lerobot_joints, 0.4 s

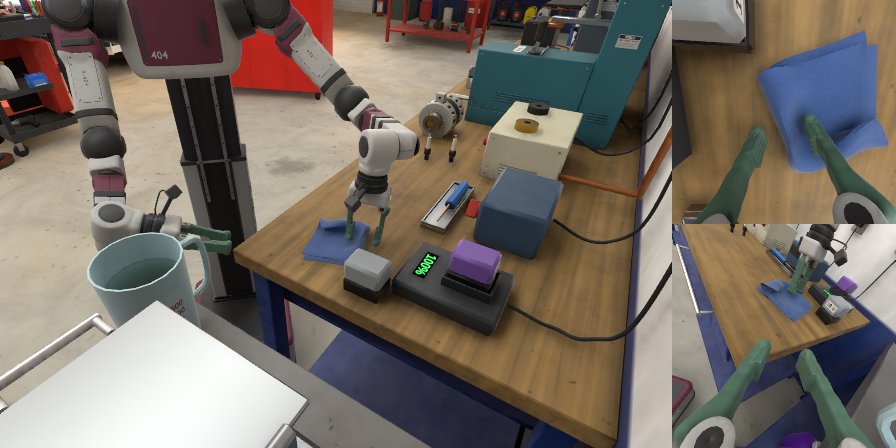R joints 28 -1 43 -107 75 -120, 458 55 935, 1 93 -37, 97 8 21, 34. L joints 22 40 66 -135 88 -35, 460 359 908, 9 -11 -99, -45 -89 6, 45. Torso joints 875. Camera 1132 157 1453, -79 16 -59, 20 98 0
{"right_j1.pos": 28.1, "right_j2.pos": -1.5, "right_j3.pos": 42.5, "right_j4.pos": -107.0, "right_j5.pos": 74.7, "right_j6.pos": -119.7, "right_grip.pos": 34, "left_j1.pos": 22.0, "left_j2.pos": 39.5, "left_j3.pos": 66.3, "left_j4.pos": -135.4, "left_j5.pos": 88.3, "left_j6.pos": -35.2, "left_grip.pos": 45, "t1.pos": 875.1}

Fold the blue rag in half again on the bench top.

{"right_j1.pos": 28.1, "right_j2.pos": -1.5, "right_j3.pos": 42.6, "right_j4.pos": -107.0, "right_j5.pos": 74.8, "right_j6.pos": -119.7, "right_grip.pos": 34, "left_j1.pos": 21.8, "left_j2.pos": 41.8, "left_j3.pos": 75.0, "left_j4.pos": -133.2, "left_j5.pos": 94.7, "left_j6.pos": -29.5, "left_grip.pos": 45, "t1.pos": 875.1}
